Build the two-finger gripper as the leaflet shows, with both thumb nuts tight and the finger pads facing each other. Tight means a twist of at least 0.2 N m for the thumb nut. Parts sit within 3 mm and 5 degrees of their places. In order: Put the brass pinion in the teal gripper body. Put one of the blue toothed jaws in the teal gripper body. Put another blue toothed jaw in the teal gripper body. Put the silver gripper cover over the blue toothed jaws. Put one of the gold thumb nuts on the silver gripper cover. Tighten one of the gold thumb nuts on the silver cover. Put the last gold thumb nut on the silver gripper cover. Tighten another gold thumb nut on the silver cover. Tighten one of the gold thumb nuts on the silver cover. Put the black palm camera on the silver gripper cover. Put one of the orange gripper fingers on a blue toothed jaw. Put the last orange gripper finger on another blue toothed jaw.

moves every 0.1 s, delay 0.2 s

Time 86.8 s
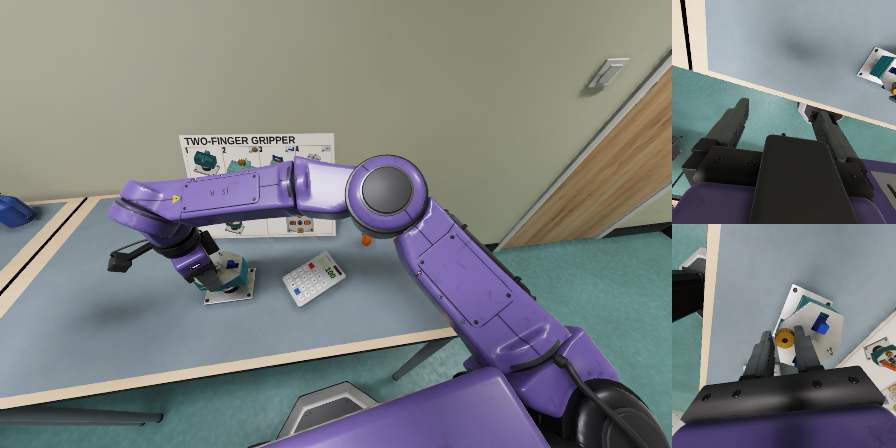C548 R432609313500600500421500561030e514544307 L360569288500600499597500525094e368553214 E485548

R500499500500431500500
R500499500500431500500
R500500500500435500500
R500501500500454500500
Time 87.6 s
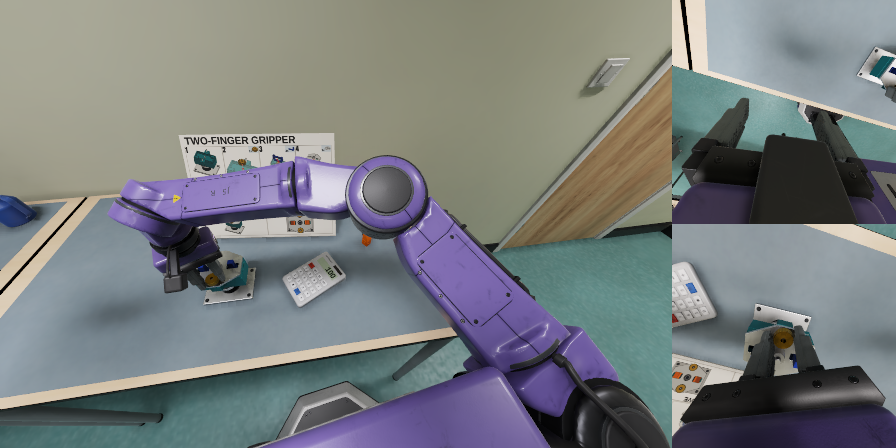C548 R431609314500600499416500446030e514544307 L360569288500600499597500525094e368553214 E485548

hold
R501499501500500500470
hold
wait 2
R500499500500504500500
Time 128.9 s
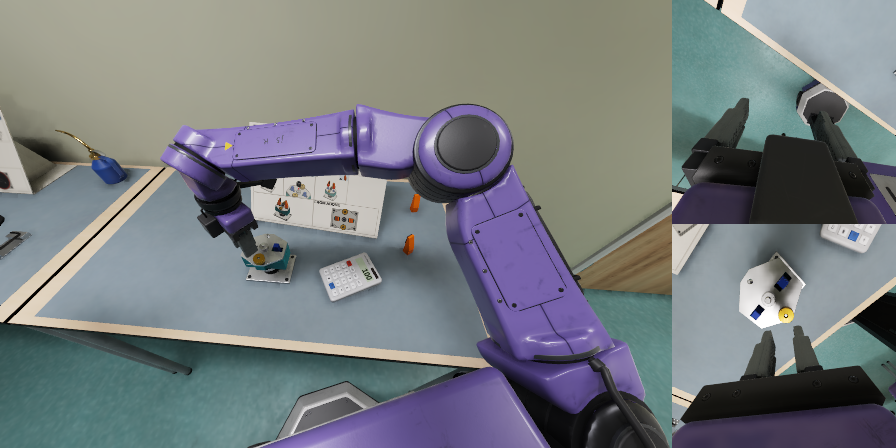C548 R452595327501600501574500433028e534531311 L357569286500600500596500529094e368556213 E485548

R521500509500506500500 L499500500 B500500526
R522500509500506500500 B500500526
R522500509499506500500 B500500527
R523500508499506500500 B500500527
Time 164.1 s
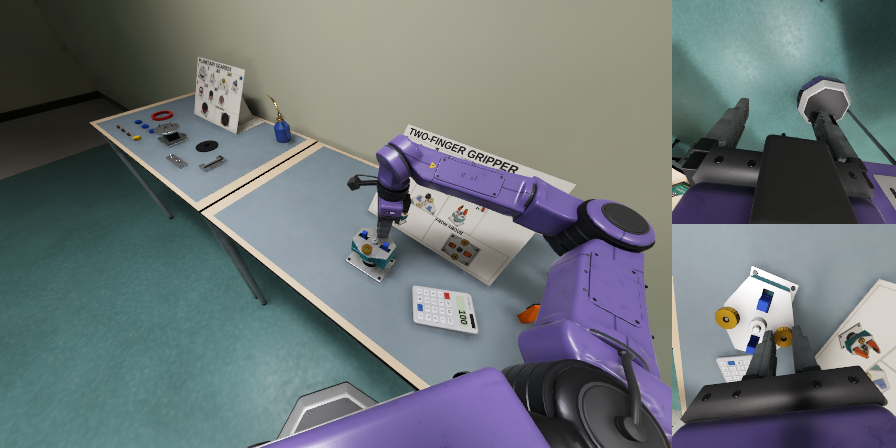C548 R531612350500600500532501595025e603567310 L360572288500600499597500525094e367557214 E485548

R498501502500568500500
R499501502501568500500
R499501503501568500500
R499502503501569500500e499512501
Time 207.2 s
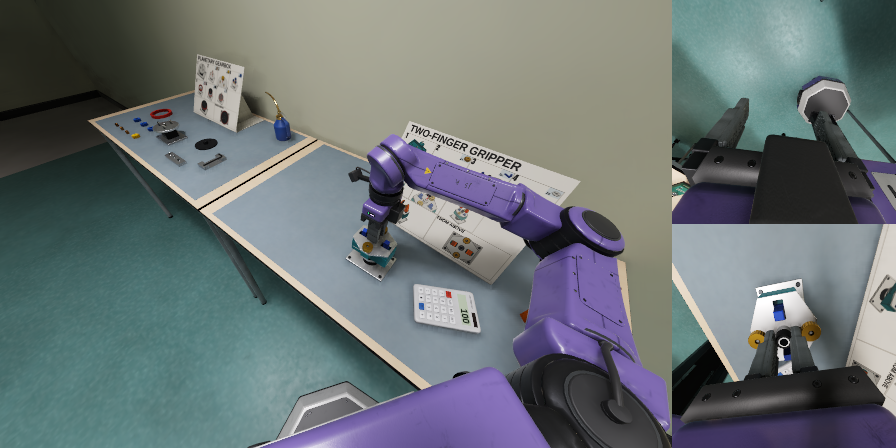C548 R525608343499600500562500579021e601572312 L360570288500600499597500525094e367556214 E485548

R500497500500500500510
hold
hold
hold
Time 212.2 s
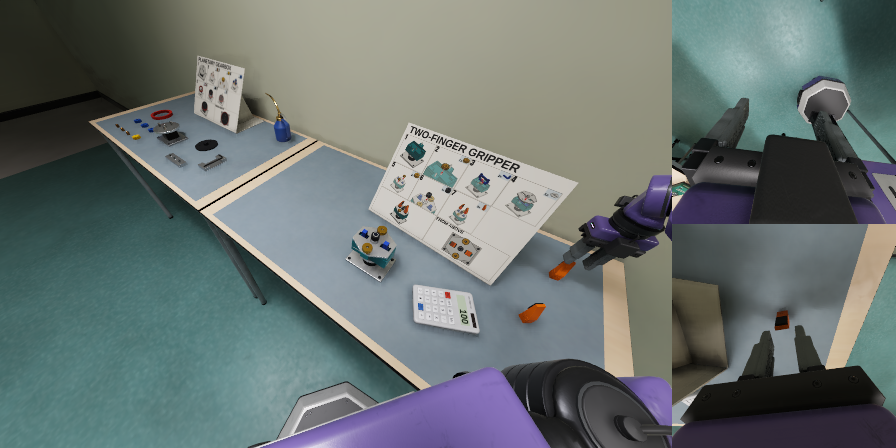C548 R650618329500600501591500458031e630573249 L360570288500600499597500525094e367556214 E485548

R499523501
R500523501
R500521501
R500518500
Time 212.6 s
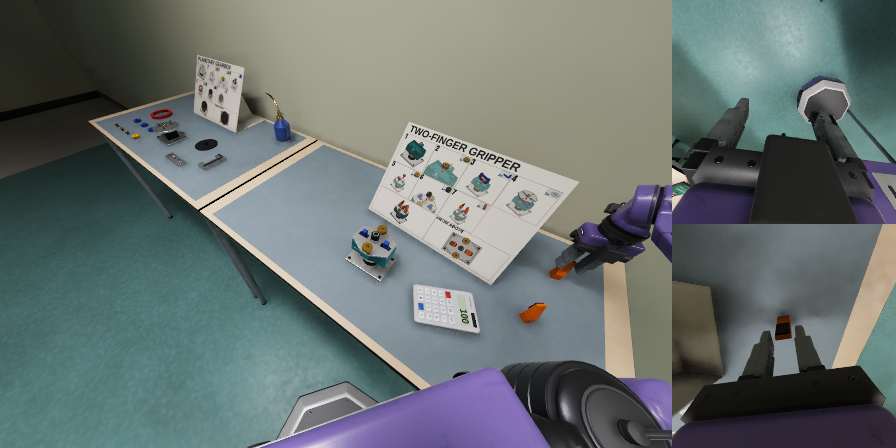C548 R650624330500600500591500458031e629575249 L360570288500600499597500525094e367556214 E485548

R500513500
R500508499
hold
hold
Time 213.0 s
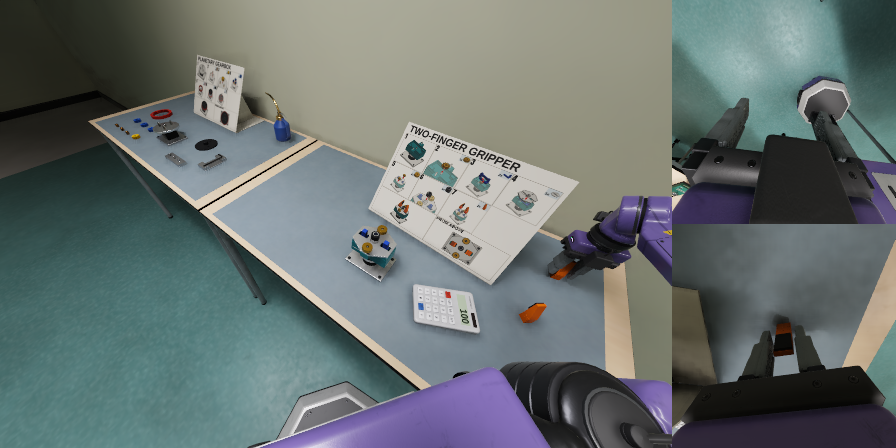C548 R650632330500600500591500458031e629577249 L360570288500600499597500525094e367556214 E485548

hold
R500500502
R501500503500500500469
hold
hold
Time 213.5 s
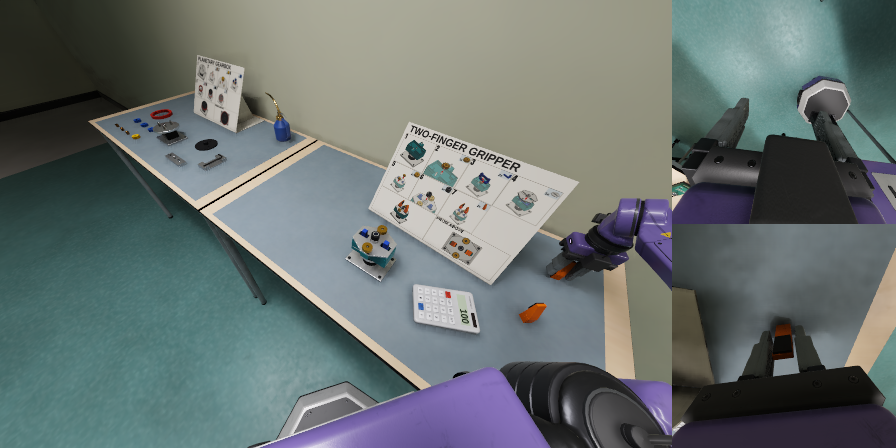C548 R650632330500600500591500458031e629577249 L360570288500600499597500525094e367556214 E485548

hold
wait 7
R500500500500500500514
R500500500500500500509
hold
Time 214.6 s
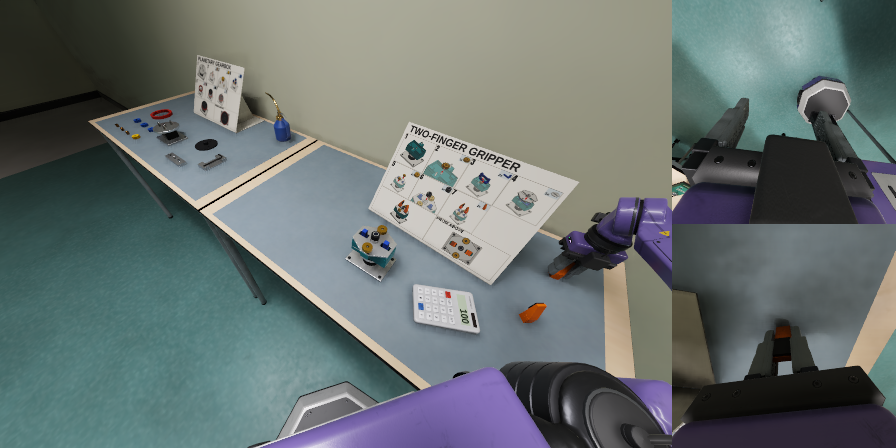C548 R650632330500600500591500458022e629577249 L360570288500600499597500525094e367556214 E485548

hold
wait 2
R500498500500501500500
R501496501500502500500
R502493502500503500500
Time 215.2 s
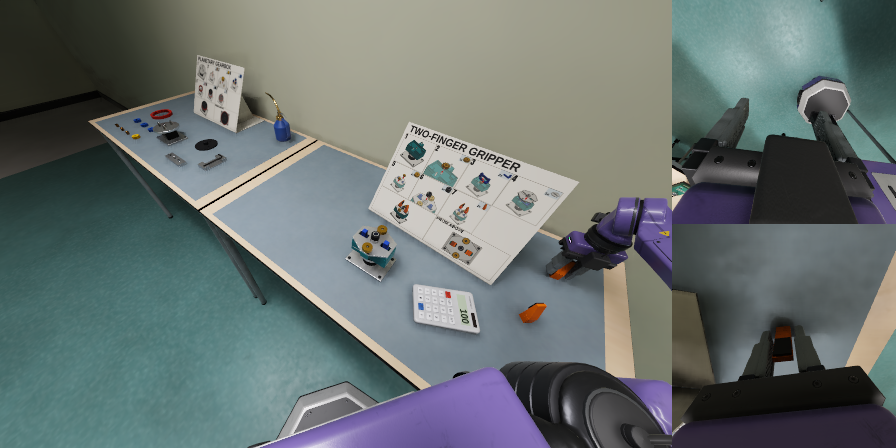C548 R650632330500600500591500458031e629577249 L360570288500600499597500525094e367556214 E485548

R502492502500504500500
R502492502500504500500
R501494501500503500500
R501496501500502500500
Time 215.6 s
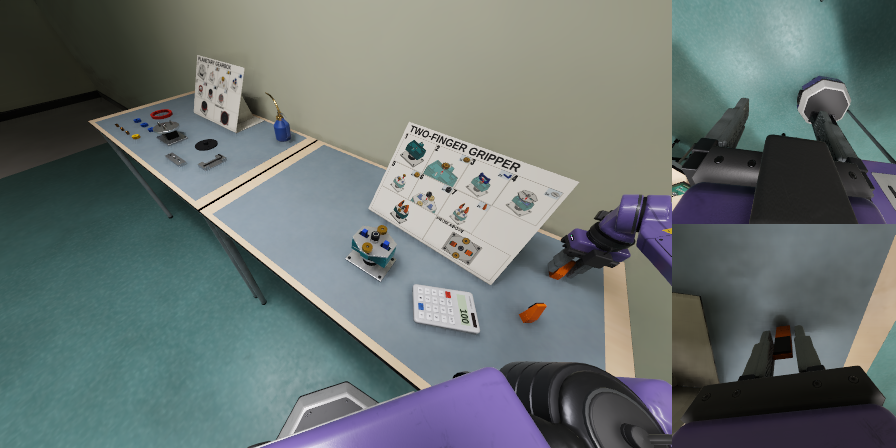C548 R651630331500600501589500455031e629576250 L360570288500600499597500525094e367556214 E485548

hold
hold
hold
hold
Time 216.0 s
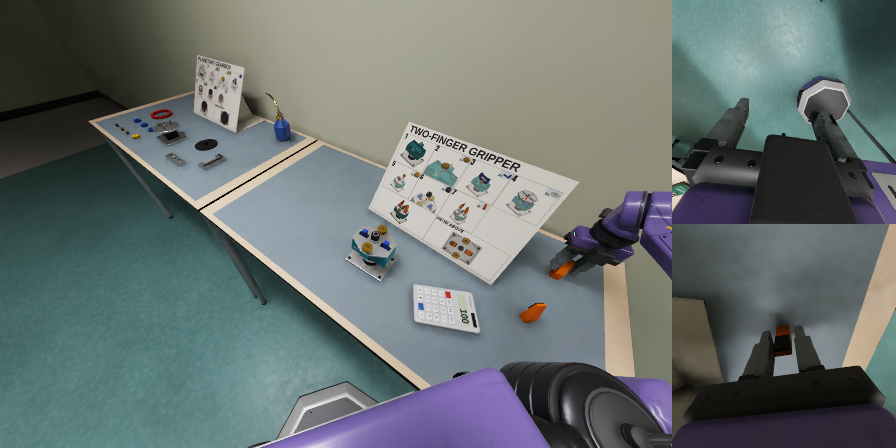C548 R651629331500600500588501453031e629576250 L360570288500600499597500525094e367556214 E485548

R499500500500500500470
hold
hold
hold
hold
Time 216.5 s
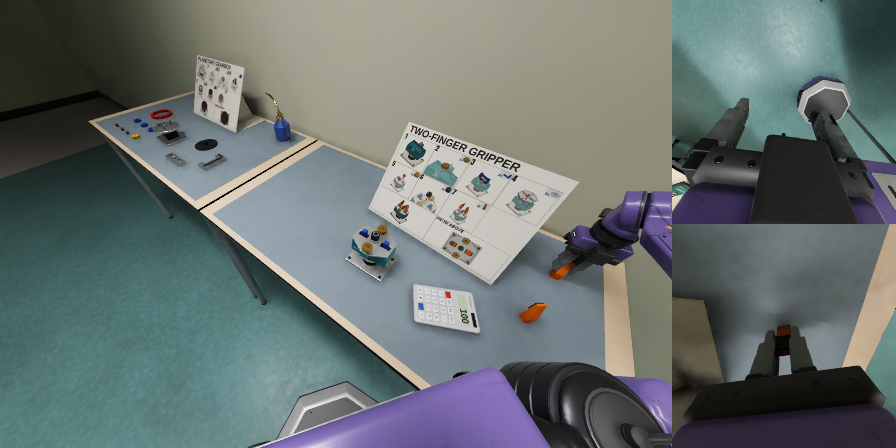C548 R651629331500600500588500453020e629576250 L360570288500600499597500525094e367556214 E485548

hold
R500490499e500503500
R500479497500501500500
R497465489500504500500
R492459478500507500500
R485459467500511500500
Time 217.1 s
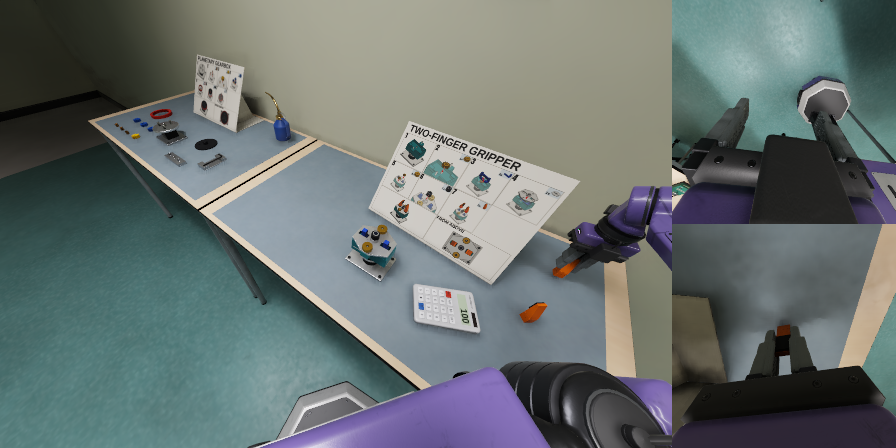C548 R650622330500600501587501452020e629576249 L360570288500600499597500525094e367556214 E485548

R479463459499515500500
R474468456499518501500
R469471458499519501500
R462473465499520501500
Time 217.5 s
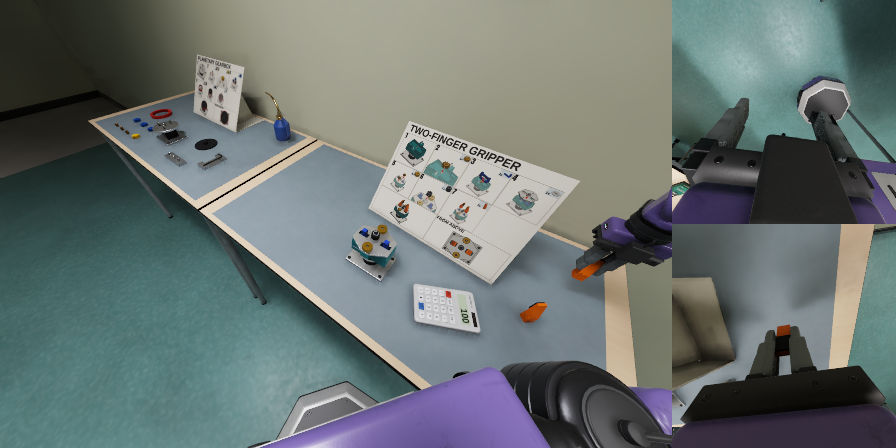C548 R644609318501600501579500438020e628575238 L360570288500600499597500525094e367556214 E485548

R454476473499520501500
R447479484499519501500
R443482492499518501500
R442485499499518501500e503499509
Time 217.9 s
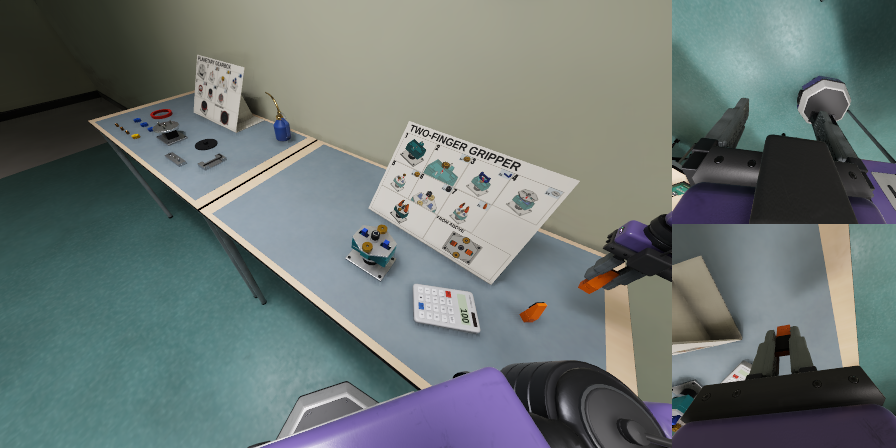C548 R630600308501600501562501422019e625575229 L360570288500600499597500525094e367556215 E485548

R441487504499518501500e505493515
R440489509499519501500
R440490513500520501500e509493532
R441493517500520501500
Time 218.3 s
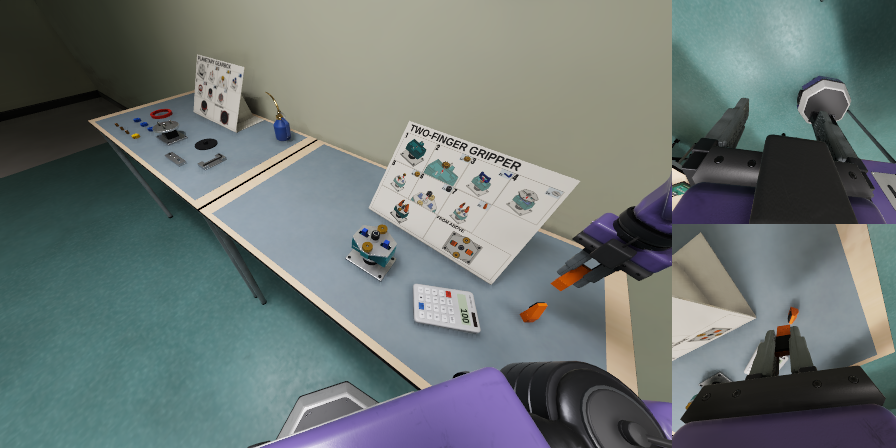C548 R610596309501600500544500410019e626575233 L360570288500600499597500525094e367556214 E485548

R442493520500520501500
R443494524500519501500
R444496527500519501500
R445498528500519500500
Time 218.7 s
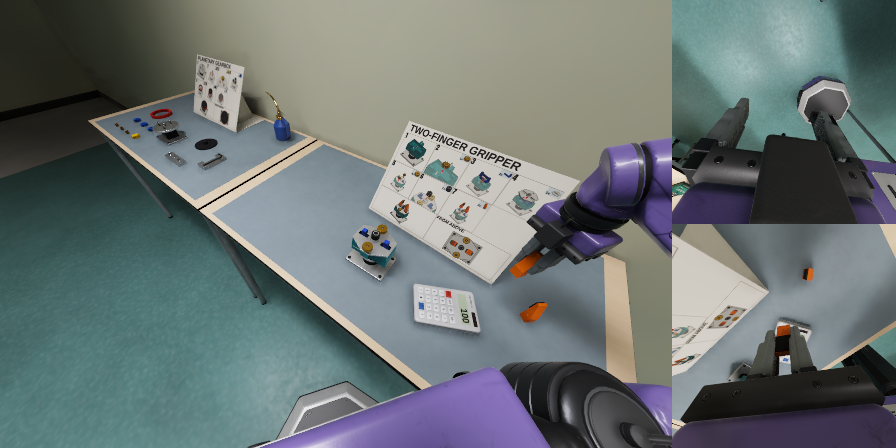C548 R590593315501600500521500402019e630573249 L360570288500600499597500525094e367556214 E485548

R445498528500519500500
R445499528500519500500
R445499527501519501500e483484558
R445499526501519501500
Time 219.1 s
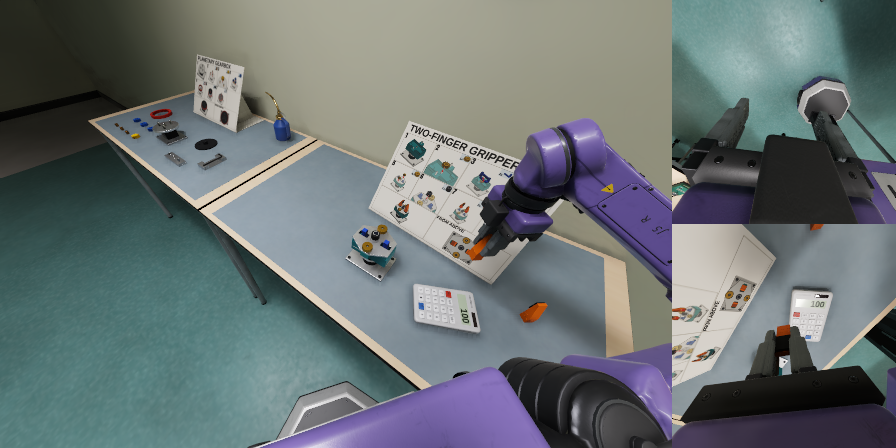C548 R572592325501600500499500400019e628570271 L360570288500600499597500525094e367556214 E485548

R444499525501520501500
R444499524500520501500e470486553
R444501524500520501500
R444502525500520501500
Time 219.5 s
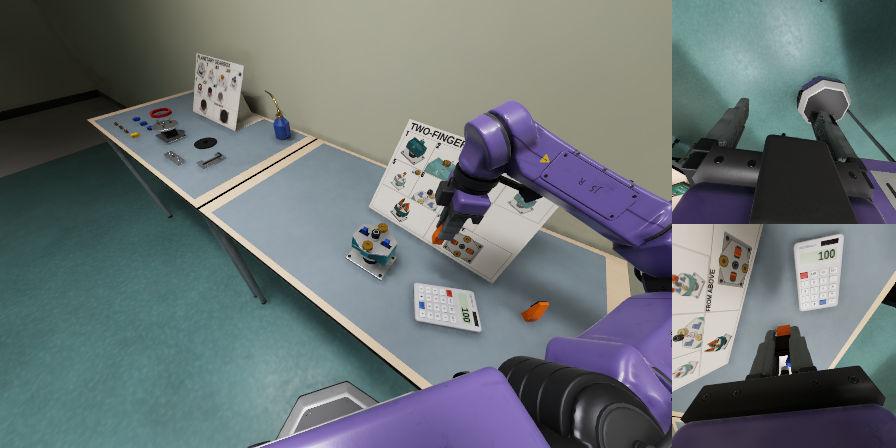C548 R553590334501600500476500403019e620563290 L360568288500600499597500525094e367555215 E485548

R443502526501520501500
R442500526501520501500
R442500524501520501500
R450499519501517501500
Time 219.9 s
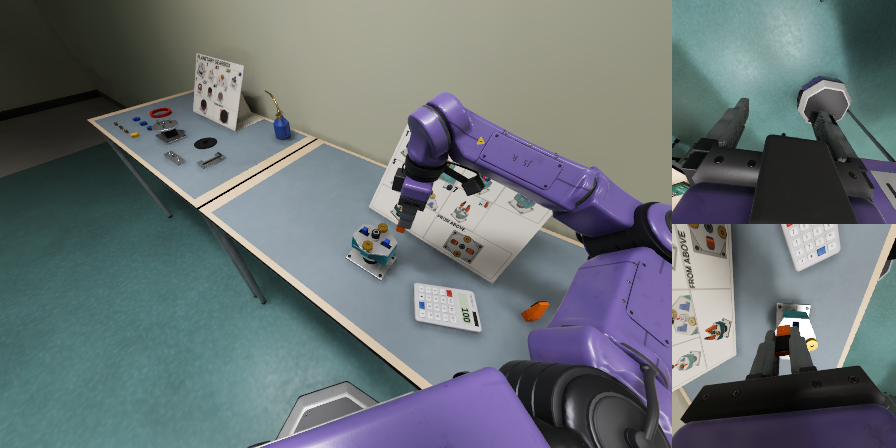C548 R534590343501600500454500411019e606560307 L360568288500600499597500525094e367555214 E485548

R462500514500513501500
R478500508500508501500
hold
hold
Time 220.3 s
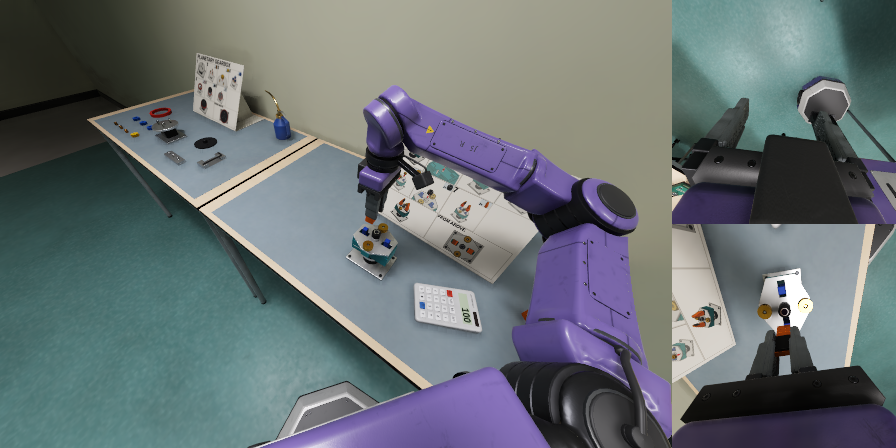C548 R521590348501600500440500420019e596559315 L361568288500600499597500525094e368554214 E485548

hold
hold
R500503500
R501506499
R501510499
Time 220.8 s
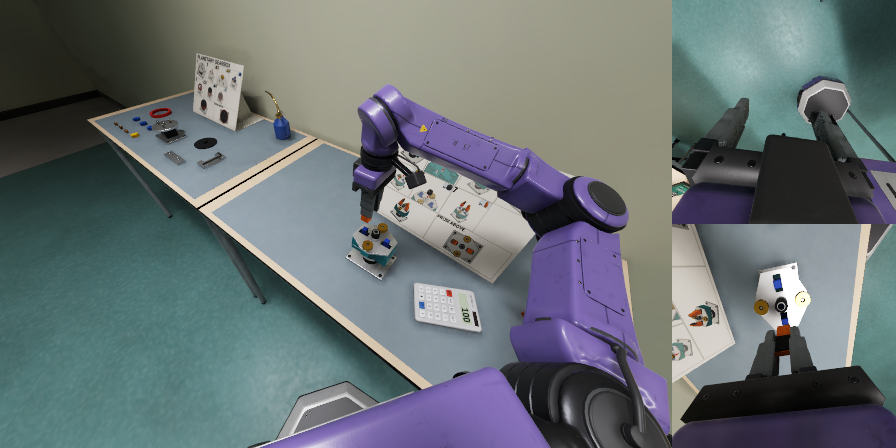C548 R519590349500600500438500421019e593559316 L360568288500600499597500525094e367555215 E485548

R501512498
R501513499
R500513499e502511501
R500512500
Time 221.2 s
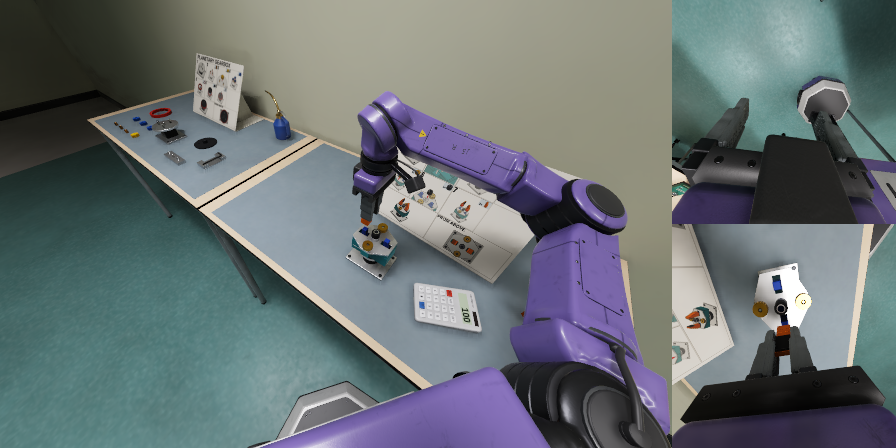C548 R520594348500600500438500421019e594561316 L360568288500600499597500525094e367555215 E485548

R500509500
R500506500
hold
hold
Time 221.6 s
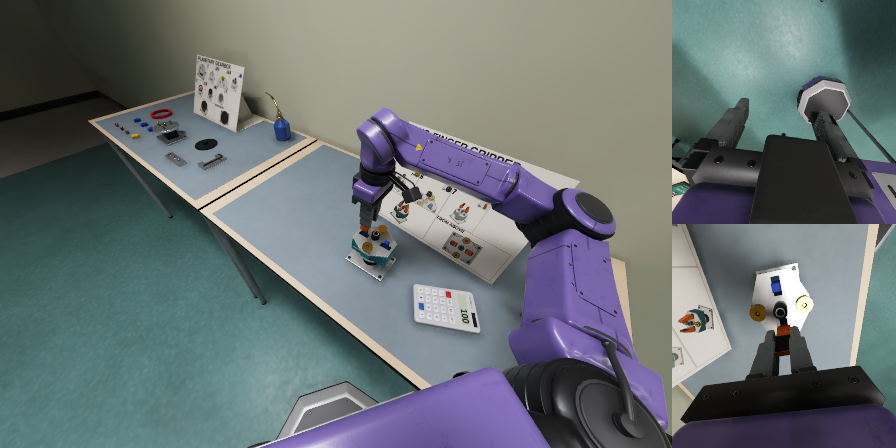C548 R520599348500600500438500421019e595566316 L360570288500600499597500525094e367556214 E485548

R500500500
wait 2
R500501500
R500502499
R501504499
R501505500
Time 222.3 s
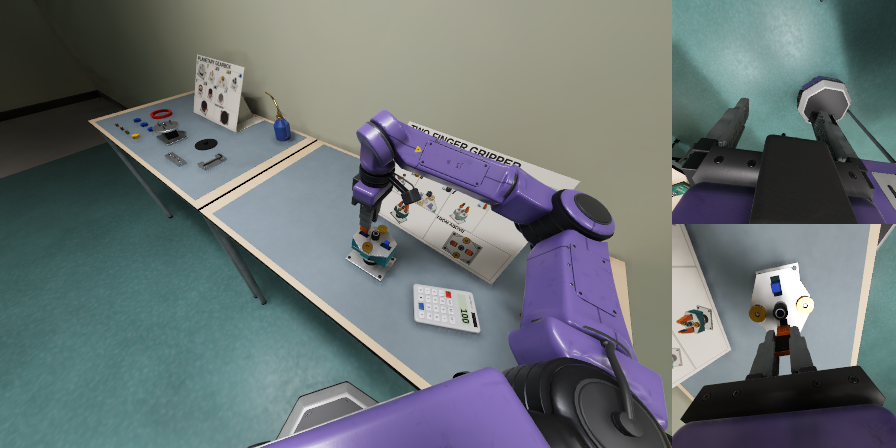C548 R520600348500600500438500421019e595566316 L360570288500600499597500525094e367556214 E485548

R501506500
R500505500
hold
R500501500
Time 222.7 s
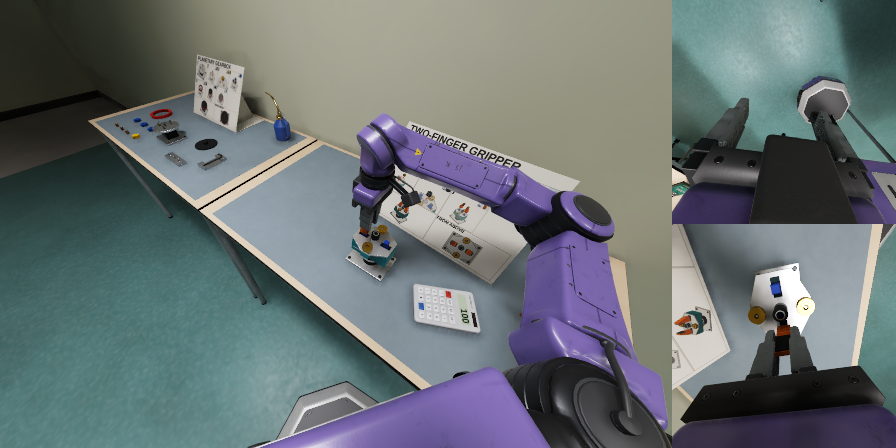C548 R520601348500600500438500421019e595567316 L360570288500600499597500525094e367556214 E485548

hold
hold
R500501500
R500502500
R500504500
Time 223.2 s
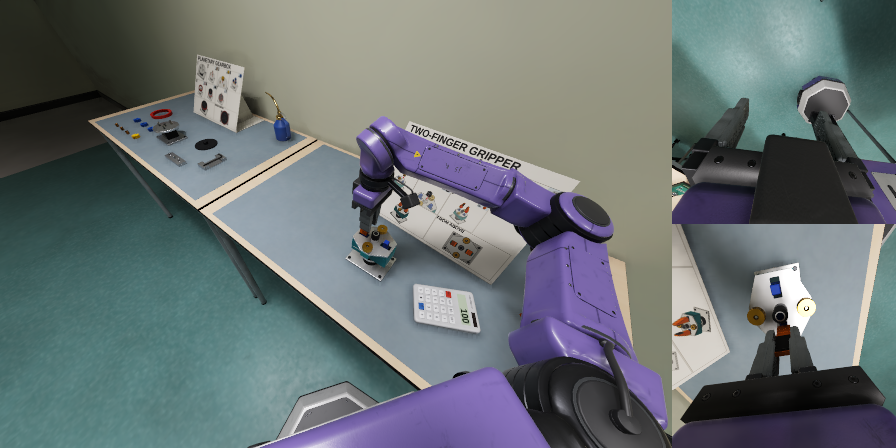C548 R520602348500600500438500421019e595567316 L360570288500600499597500525094e367556214 E485548

R500505500
R500505501
R500505501
R501505501
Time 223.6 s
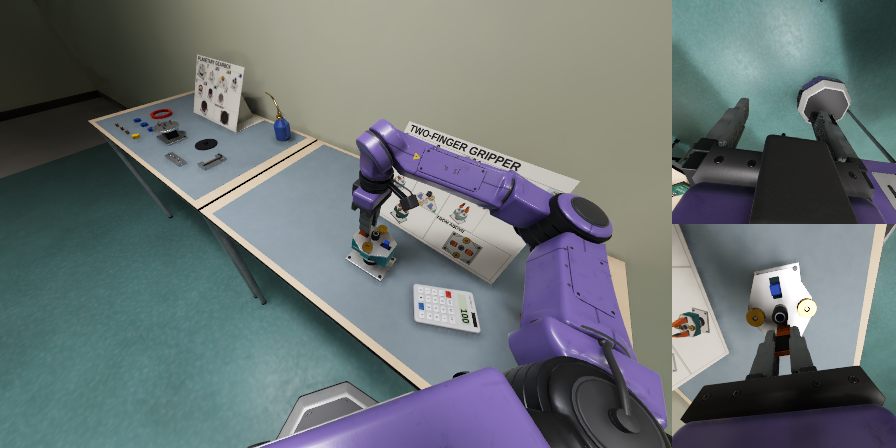C548 R520603348500600500438500421019e595568316 L360570288500600499597500525094e367556214 E485548

R501506501
R501506501500500500500
hold
hold
R501505501
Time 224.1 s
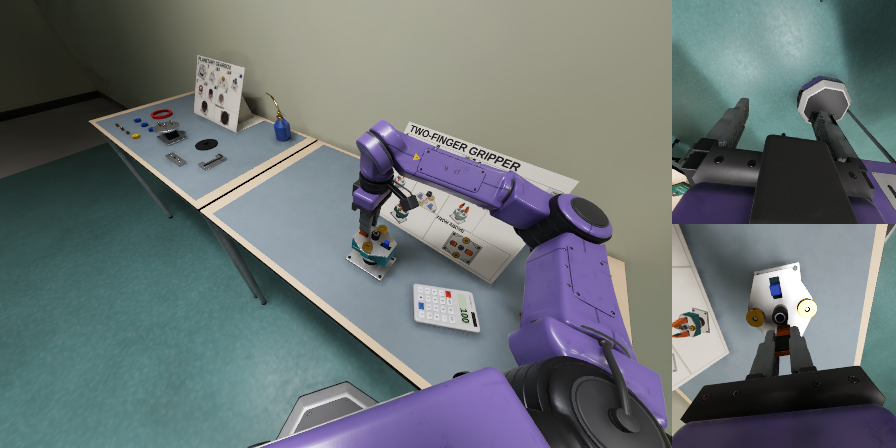C548 R520603349500600500438500421019e595568316 L360570288500600499597500525094e367556215 E485548

R500504501
R500502501
R501500500
R501498500
R500497500
hold
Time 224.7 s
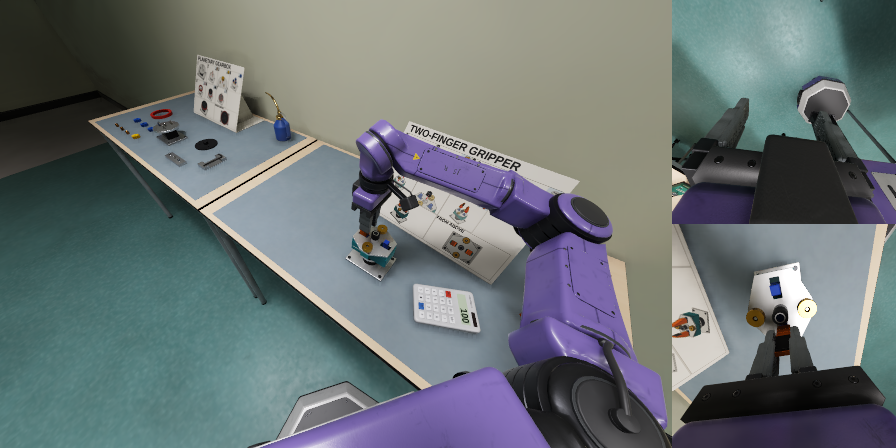C548 R520603348500600500438500421019e595568316 L360570288500600499597500525094e367556214 E485548

hold
R499499501
R499500501
hold
hold
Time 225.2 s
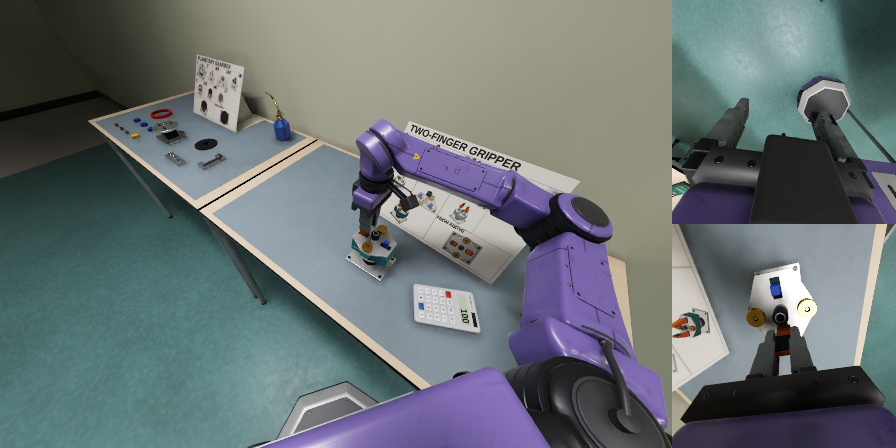C548 R520603348500600500438500421019e595568316 L360570288500600499597500525094e367556214 E485548

hold
R500501501500500500514
R500501501500500500513
hold
R500500500
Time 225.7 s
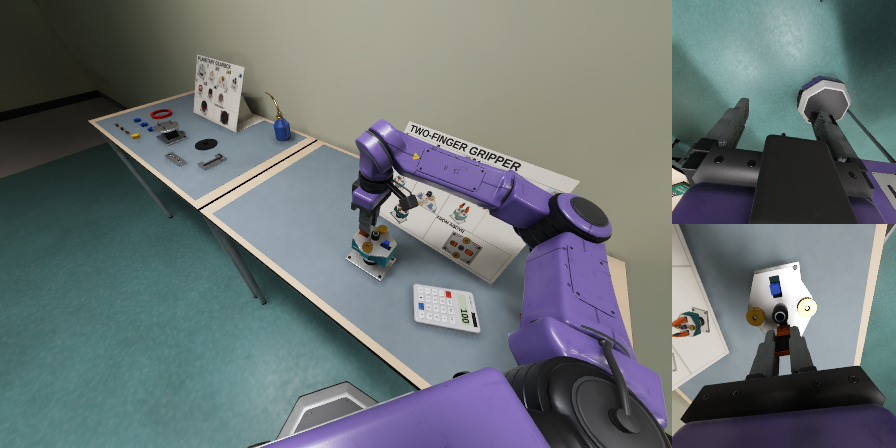C548 R520603348500600500438500421019e595568316 L360570288500600499597500525094e367556214 E485548

hold
hold
hold
hold
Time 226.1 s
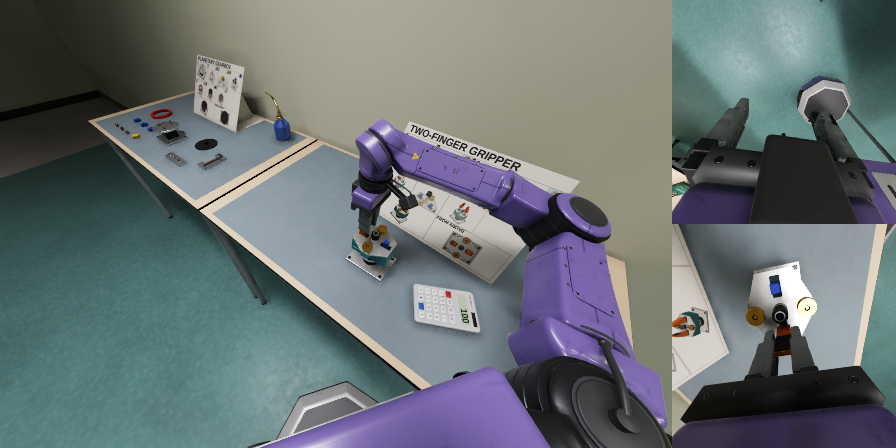C548 R519603349500600500438500421032e595568316 L360570288500600499597500525094e367556214 E485548

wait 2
R501490500
R502480500
R504468499500496500500
R507465496500491500500
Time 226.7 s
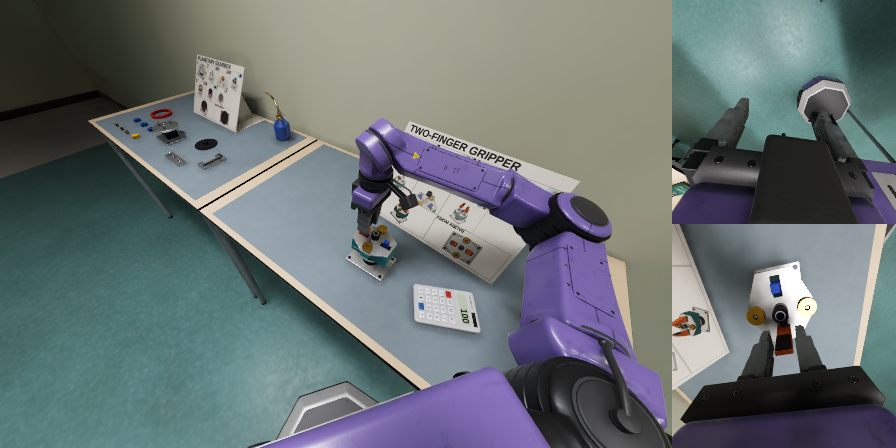C548 R520601348500600500438500421032e595566316 L360570288500600499597500525094e367556214 E485548

R514472492500485500500
R521483489500481500500
R528493485500478500500
R532496483500477500500
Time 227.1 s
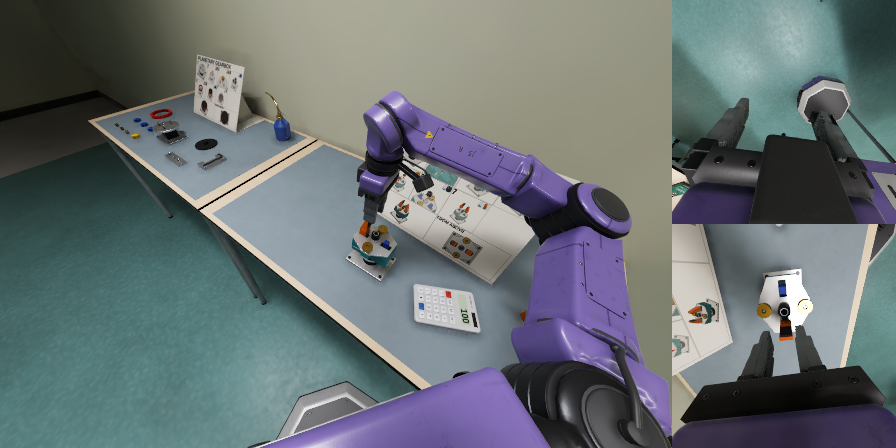C548 R524591346500600500450500413032e598561314 L360570288500600499597500525094e367556214 E485548

R534498481500476499500
R535499481500476499500
R536499481500477499500
R537499482500477500500
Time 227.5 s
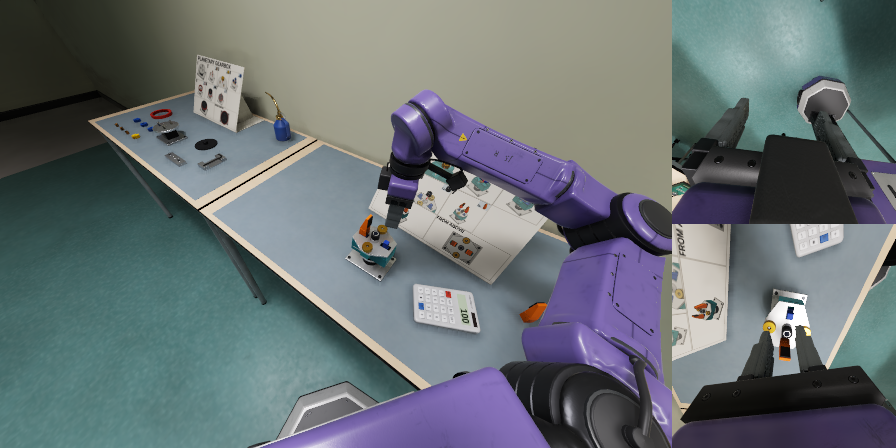C548 R535590340500600501477501403032e607560306 L360570288500600499597500525094e367556214 E485548

R537501483499477500500
R536502483499477500500
R536503484499477499500
R536502485500477499500
